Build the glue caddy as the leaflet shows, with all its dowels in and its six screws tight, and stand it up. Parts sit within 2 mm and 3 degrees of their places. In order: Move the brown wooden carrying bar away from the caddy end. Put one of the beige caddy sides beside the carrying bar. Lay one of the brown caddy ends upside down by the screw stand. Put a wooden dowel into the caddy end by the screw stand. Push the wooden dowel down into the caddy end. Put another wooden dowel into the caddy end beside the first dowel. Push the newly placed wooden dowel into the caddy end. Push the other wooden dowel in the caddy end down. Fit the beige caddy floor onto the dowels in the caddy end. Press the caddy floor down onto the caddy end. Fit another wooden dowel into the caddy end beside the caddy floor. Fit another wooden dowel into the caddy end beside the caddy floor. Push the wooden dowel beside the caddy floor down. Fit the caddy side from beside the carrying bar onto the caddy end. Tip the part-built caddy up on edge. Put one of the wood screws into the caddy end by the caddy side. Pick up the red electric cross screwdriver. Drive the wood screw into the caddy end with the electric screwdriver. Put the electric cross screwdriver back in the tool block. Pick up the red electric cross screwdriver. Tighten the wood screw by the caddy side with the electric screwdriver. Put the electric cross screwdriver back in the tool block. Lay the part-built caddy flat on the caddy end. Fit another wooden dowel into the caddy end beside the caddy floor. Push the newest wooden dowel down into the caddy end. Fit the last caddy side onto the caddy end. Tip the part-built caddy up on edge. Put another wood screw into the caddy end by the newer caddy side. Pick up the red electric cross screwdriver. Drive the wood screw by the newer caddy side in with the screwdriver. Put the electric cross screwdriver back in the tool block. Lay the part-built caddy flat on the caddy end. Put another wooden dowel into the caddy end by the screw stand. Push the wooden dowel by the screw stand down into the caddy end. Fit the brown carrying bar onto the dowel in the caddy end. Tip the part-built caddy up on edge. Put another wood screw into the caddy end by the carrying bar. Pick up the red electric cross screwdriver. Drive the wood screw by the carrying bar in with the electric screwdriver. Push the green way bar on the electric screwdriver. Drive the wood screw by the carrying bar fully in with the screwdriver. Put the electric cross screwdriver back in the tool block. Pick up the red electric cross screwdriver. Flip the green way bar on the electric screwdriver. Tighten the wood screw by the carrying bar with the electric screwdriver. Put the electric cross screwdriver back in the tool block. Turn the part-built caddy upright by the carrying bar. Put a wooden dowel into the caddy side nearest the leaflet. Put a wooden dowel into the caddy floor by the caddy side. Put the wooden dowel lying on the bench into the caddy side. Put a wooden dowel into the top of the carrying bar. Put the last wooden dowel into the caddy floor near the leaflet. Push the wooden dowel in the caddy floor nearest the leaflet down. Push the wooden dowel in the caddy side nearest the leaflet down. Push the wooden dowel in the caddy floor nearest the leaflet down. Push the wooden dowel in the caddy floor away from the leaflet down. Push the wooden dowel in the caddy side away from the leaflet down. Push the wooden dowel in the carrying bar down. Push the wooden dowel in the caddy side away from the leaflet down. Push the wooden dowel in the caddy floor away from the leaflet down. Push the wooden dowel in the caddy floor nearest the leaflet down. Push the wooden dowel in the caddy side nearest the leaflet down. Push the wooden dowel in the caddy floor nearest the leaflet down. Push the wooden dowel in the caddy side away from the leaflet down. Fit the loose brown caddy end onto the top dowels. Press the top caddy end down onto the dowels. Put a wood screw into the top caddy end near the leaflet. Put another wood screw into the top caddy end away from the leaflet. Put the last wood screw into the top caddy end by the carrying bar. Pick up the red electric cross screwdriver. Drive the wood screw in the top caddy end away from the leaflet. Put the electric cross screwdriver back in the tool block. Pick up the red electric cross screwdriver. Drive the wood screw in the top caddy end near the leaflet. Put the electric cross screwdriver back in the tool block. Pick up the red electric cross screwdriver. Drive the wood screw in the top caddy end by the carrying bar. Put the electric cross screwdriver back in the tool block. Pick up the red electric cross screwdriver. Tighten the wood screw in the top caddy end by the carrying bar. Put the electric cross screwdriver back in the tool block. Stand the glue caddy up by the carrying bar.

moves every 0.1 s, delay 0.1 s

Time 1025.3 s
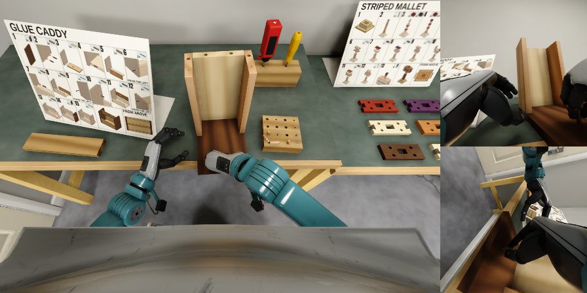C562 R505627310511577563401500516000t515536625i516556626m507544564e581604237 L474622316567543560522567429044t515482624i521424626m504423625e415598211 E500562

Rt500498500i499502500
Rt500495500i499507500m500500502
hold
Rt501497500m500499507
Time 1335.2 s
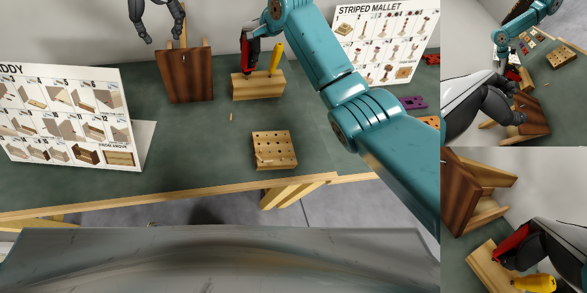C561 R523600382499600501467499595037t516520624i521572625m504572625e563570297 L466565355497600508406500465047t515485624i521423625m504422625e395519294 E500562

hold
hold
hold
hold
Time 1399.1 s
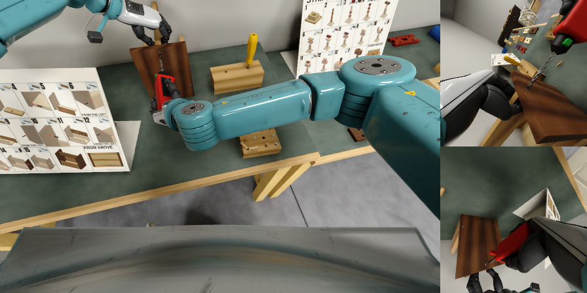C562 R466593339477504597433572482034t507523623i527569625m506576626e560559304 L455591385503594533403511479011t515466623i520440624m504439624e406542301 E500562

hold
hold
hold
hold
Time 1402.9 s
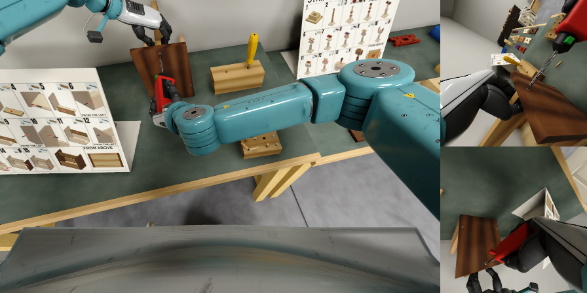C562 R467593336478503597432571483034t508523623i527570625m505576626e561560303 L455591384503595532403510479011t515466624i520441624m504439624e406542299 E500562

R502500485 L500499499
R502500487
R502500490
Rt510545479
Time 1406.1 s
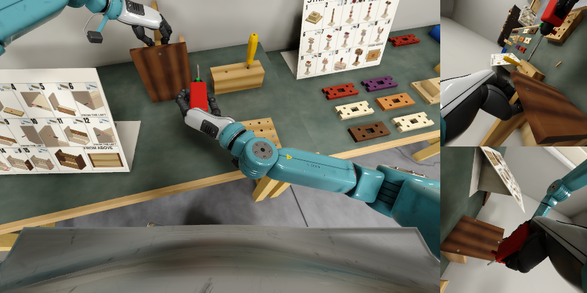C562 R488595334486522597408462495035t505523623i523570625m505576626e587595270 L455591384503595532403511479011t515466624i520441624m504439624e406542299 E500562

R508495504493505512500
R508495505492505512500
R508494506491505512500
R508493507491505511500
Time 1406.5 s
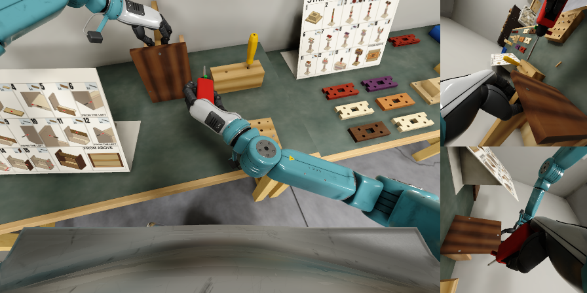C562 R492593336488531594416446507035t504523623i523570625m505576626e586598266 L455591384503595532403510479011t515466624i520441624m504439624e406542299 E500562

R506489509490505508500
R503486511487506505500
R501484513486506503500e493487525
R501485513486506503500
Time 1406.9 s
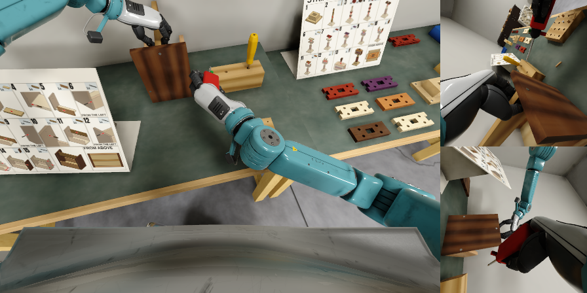C562 R494589341492546588424440524035t504523623i523570625m505576626e584595272 L455591384503595532403510479011t515466624i520441624m504439624e406542299 E500562

R502486515486506503500
R503486516486505503500
R503485518486505503500
R503486518486506503500
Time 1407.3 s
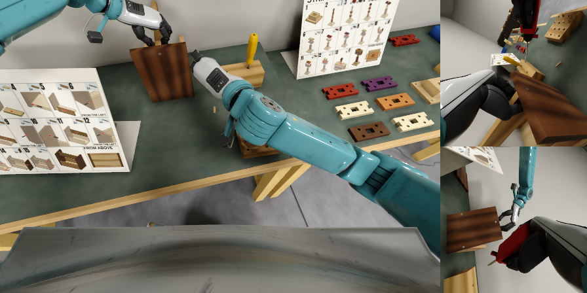C562 R495585346496561579428443540034t504523623i523570625m505576626e581591279 L455591384503595532403510479011t515466624i520441624m504439624e406542299 E500562

R503487518486506503500
R504488518486506503500
R505488519486506503500
R506489520486506503500
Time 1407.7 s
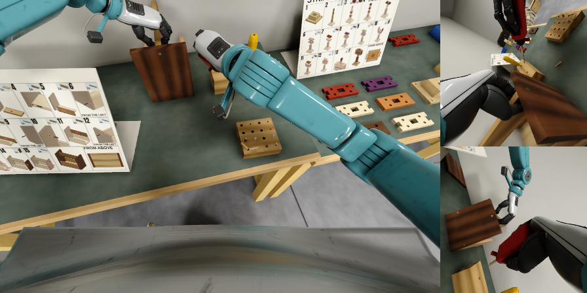C562 R497580355499578562436452560034t504523623i523570625m505576626e574583289 L455591384503595532403510479011t515466624i520441624m504439624e406542299 E500562

R507491522486506502500
R507492523487506503500e491480516
R507492525487506503500
R508494526486505503500
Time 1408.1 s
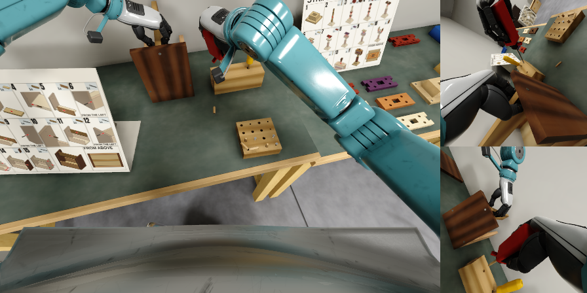C562 R499577363500588547443462573034t504523623i523570625m505576626e571577294 L455591384503595532403510479011t515466624i520441624m504439624e406542299 E500562

R507497528486505503500t507535488i499478492m499482494
R507500530486506503500
R508502531487506503500
R509503532487506503500i497481494
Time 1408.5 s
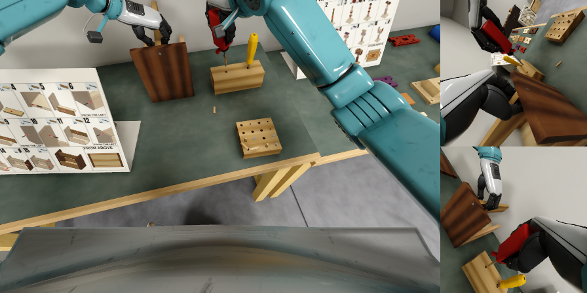C562 R503577376499597524452479585034t503523623i525569625m504576626e563565301 L455591384503595532403510479011t515466624i520441624m504439624e406542299 E500562

R509504533487506503500
R507505531488506503500 Lt507461479i499532481
R504506523492504502500e482468507
R503507513497502501500e491480504
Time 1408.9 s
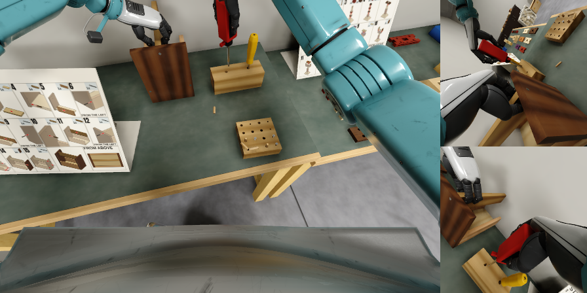C562 R506580388496600504460494591034t503523623i524569625m504576626e554551305 L455591384503595532403510479011t515466624i521441624m504439624e406542299 E500562

R503507507500501500500e497492501
R501506504e498497501
Re499498501
R500500501
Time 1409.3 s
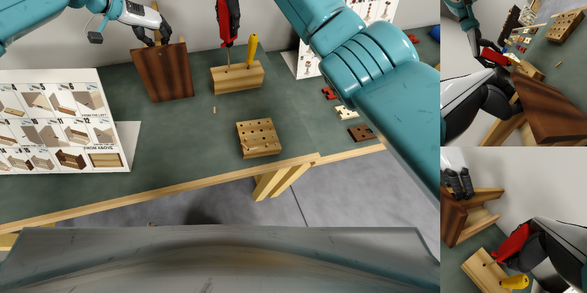C562 R506584391495600503460496592034t503523623i524569625m504576626e552549306 L455592384503595532403511479011t515466624i521441624m504439624e406542299 E500562

hold
hold
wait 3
R499498499500500501500
R499499499499500501500e503497502
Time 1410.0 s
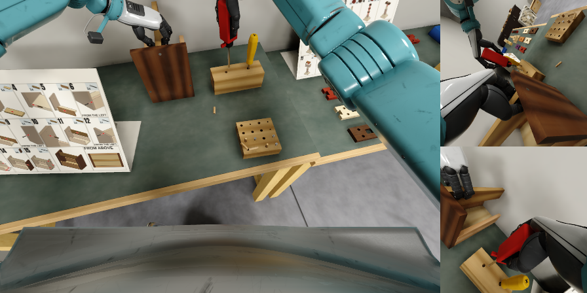C562 R506584391495600503461495592034t503523623i524569625m504576626e552549306 L455592384503595532403511479011t515466624i521441624m504439624e406542299 E500562

R499500499499500501500e504496502
R500500500499500502500
R499499498t509535488
R499500498500500501500
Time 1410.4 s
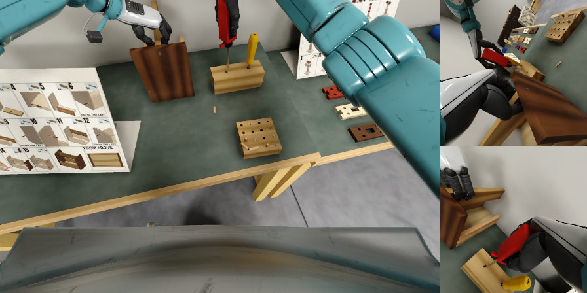C562 R506583391493600502461496592034t503523623i524569625m504576626e554548306 L455591384503595532403511479011t515466624i521441624m504439624e406542299 E500562

R500500499500500501500
R500499500
R500498500499500501500
hold
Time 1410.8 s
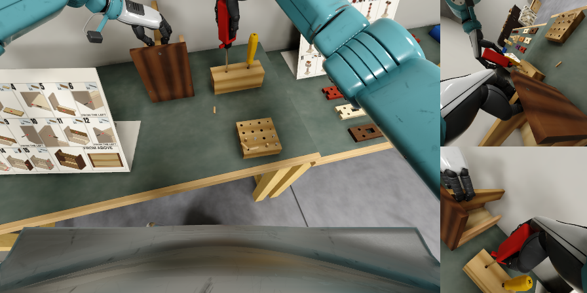C562 R506584391492600501461495592034t503523623i524569625m504576626e554548306 L455591384503595532403511479011t515466624i521441624m504439624e406542299 E500562

hold
hold
R500500499t508533489m500483494
R499502498t508531491i498483495m500484495
R500504498t507529492i498484495
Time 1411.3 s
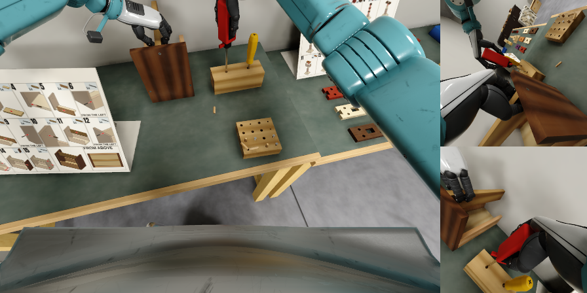C562 R506584391491600501461496592034t503523623i524569625m503576626e554548306 L455591384503595532403511479011t515466624i521441624m504439624e406542299 E500562

R500505499t507527493i498485496m500485496
R500505500t506526493i497486496m500486496
R500506499
R500508499t506525494
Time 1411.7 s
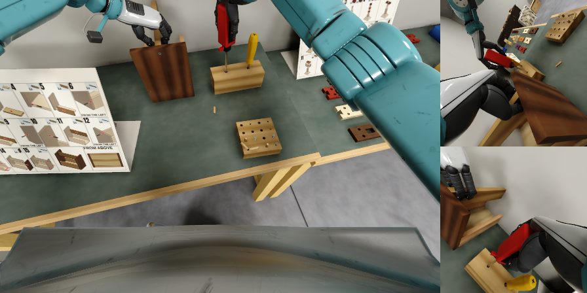C562 R505587390491600501461496592035t504522623i524570625m503575626e554550306 L455591384503595532403511479011t515466624i521441624m504439624e406542299 E500562

R500510499m500487496
R500513499
R500513498
R500513499
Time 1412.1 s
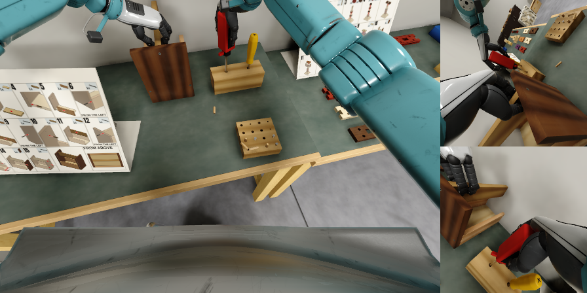C562 R505592390491600501461496592035t504522623i523570625m503575626e554553305 L455591384503595532403511479011t515466624i521441624m504439624e406542299 E500562

R501512499
R500511499
R500510499
R500508499t505524494i499486496
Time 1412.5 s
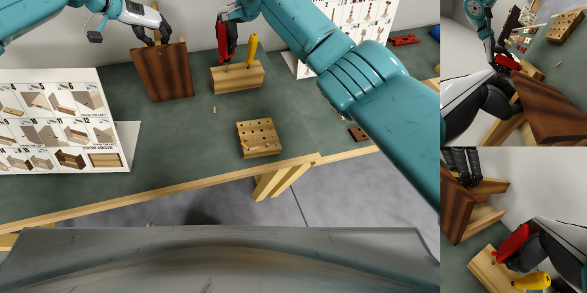C562 R506597390491600501461495592035t504522623i523570625m503575626e554555304 L455591384503595532403511479011t515466624i521441624m504439624e406542299 E500562

R500505500
R500503500
R499502499
R500501499
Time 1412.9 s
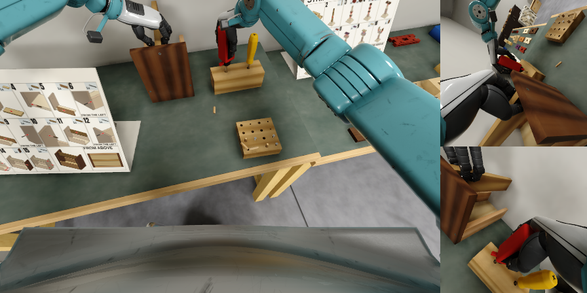C562 R505600390491600501461495592035t504522623i524570625m503575626e553556304 L455591384503595532403511479011t515466624i521441624m504439624e406542299 E500562

hold
hold
R500501499t504518496i499490497m500490497
R500503499t501506499i500497499m500497499
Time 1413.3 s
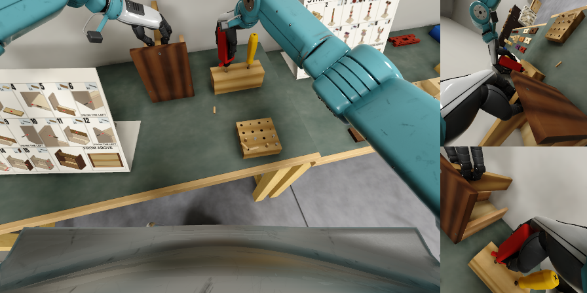C562 R505601390491600501461495592035t503522623i524570625m503575626e553556304 L455591384503595532403511479011t515466624i521441624m504439624e406542299 E500562

Rt500499500i500501500m500501500
Rt500499500i500501500m500501500
Rt500498500i500501500m500501500
Rt500498500i500502500m500502500
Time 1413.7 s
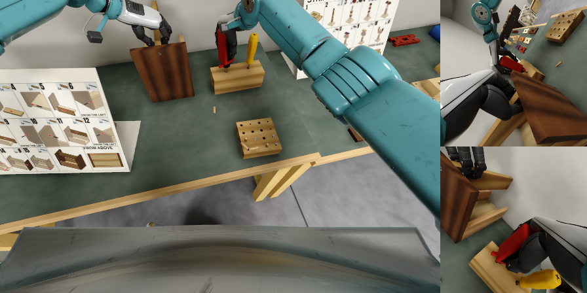C562 R505602390491600501461496592039t503520623i524572625m503578626e553556304 L455591384503595532403511479011t515466624i521441624m504439624e406542299 E500562

Rt502494500i500506500m500505499
Rt507492501i499509500m501507499
Rt509494501i498507500m501503499
Rt508497501m501499500
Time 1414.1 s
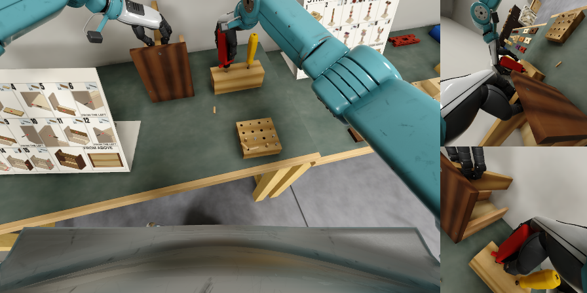C562 R505602390491600501461496592054t509513624i523580625m503584625e553556304 L455591384503595532403511479011t515466624i521441624m504439624e406542299 E500562

hold
Rt503498500i499503500m501501500
Rt502492500i499508500m500507500
Ri499508500m500508500
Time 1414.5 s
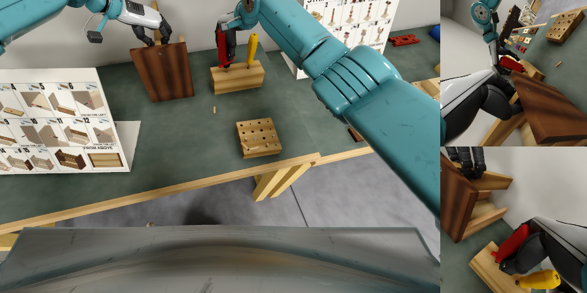C562 R505602390491600501461496592059t514510624i521584625m504584626e553556304 L455591384503595532403511479011t515466624i521441624m504439624e406542299 E500562

hold
Ri500502500
hold
R500499500
R500493500
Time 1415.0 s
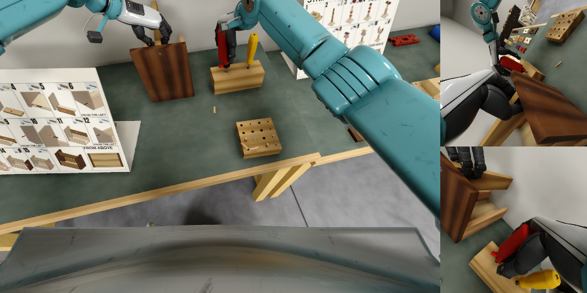C562 R505602390491600501461496592070t515504624i521590625m504590626e553556304 L455591384503595532403511479011t515466624i521441624m504439624e406542299 E500562

R499485500t500499500
R499475500e504488503
R498468500i500501500m500501500e504484504
R499465500e503483504 L500499497499500500500
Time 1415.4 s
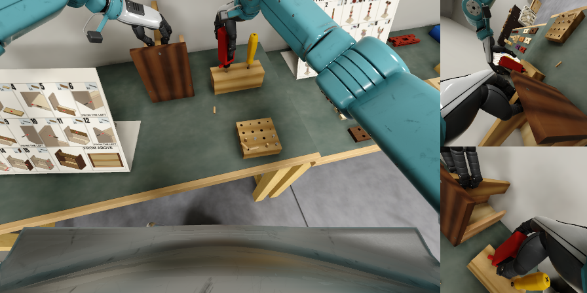C562 R505592390491600501461496592071t515503624i521590625m504590626e554552305 L455591384503595532403511479011t515466624i521441624m504439624e406542299 E500562

R502467499e504486503 L501499495498500500500
R505471495501498499500e511493502 L502499492496500501500
R508477489503496498500e520501500 L502499490495500502500
R511488481505493497500 L503499488495500502500
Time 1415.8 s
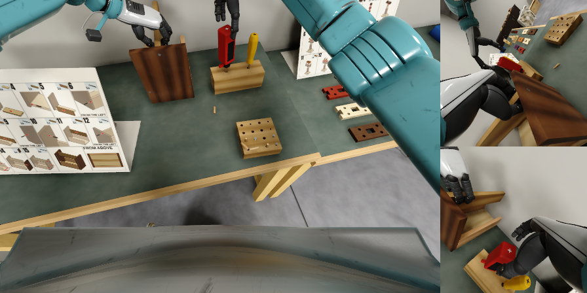C562 R506580389492600502459495591072t515503624i521590625m504591626e556548306 L455591382502596529403508478011t514467624i521441624m504439624e406541299 E500562

R515496474506490496500 L504499487495501502500
R517500470506488496500 L505499486496501502500t507460478i499531482m501514493
R517500469506488495500 L505500485
R517501468506488495500 L504499484498500500500
